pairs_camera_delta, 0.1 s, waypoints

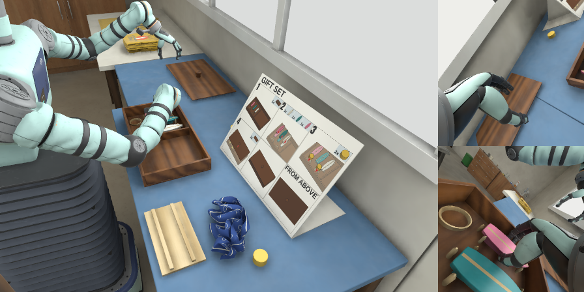R -245 -140 1221, -13 59 80, -35 -78 52, 30, tips 13 18 104, 18 61 105, 4 61 105. L -213 -381 1278, -2 79 62, -100 1 -5, 56, tips 13 -5 105, 18 -74 105, 3 -74 105. Base. Camera 677, 2 -79 -62

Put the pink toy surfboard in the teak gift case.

R: position x=+0 y=+0 z=+0 rotation rx=-0.5 ry=+0.0 rz=-0.8 grip=+3 thumb thumb_x=+0 thumb_y=-2 thumb_z=+0 index index_x=+0 index_y=+2 index_z=+0 middle middle_x=+0 middle_y=+3 middle_z=+0 | L: position x=+0 y=+0 z=+0 rotation rx=-0.1 ry=-0.6 rz=-0.6 grip=+1 thumb thumb_x=+0 thumb_y=+0 thumb_z=+0 index index_x=+0 index_y=+0 index_z=+0 middle middle_x=+0 middle_y=+0 middle_z=+0 | base forward=+0 left=+0 turn_left=+0.0
